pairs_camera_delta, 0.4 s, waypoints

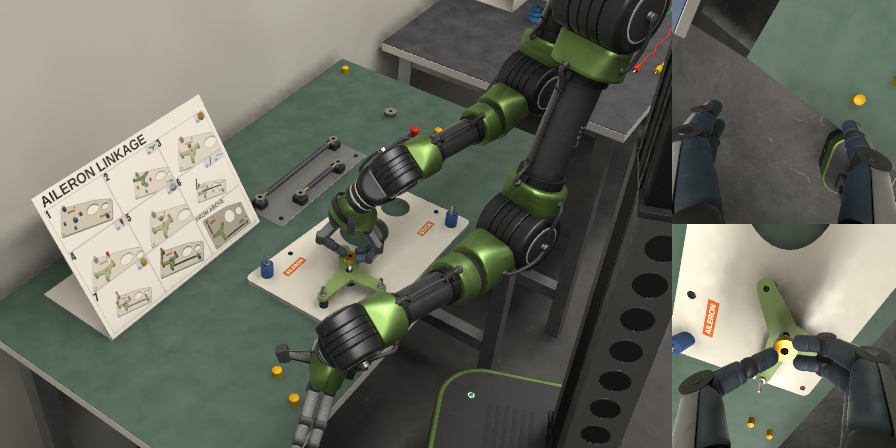R 26 65 1737, -4 74 67, 99 10 -4, 13, tips 0 -14 128, 12 17 130, -12 16 131. L -45 305 1409, -30 82 49, 7 -49 87, 126, tips 0 75 145, 12 -74 147, -12 -74 147. Base. Camera 1270, 2 -75 -66

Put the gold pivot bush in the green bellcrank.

R: position x=+0 y=+9 z=+5 rotation rx=+0.0 ry=-0.3 rz=+0.3 grip=-13 thumb thumb_x=+0 thumb_y=+14 thumb_z=-9 index index_x=+0 index_y=-14 index_z=-7 middle middle_x=+0 middle_y=-14 middle_z=-7 | L: position x=+0 y=+0 z=+0 | base forward=+0 left=+0 turn_left=+0.0
